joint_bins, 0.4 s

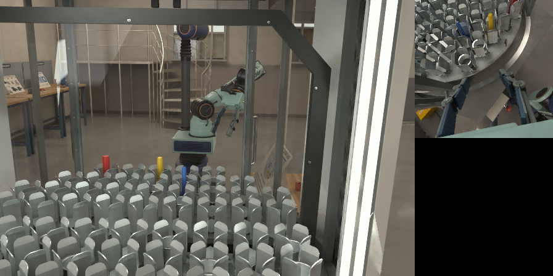R joints -26 58 -110 127 -142 -51 27, 153 -381 441, -34 -49 -80, -82 58 0, 74. Torso joints 459. Base. Camera 214 -1937 779, -8 97 -23, 100 8 2

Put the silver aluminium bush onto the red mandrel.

92 137 125 121 134 92 145 137 128 128 128 128
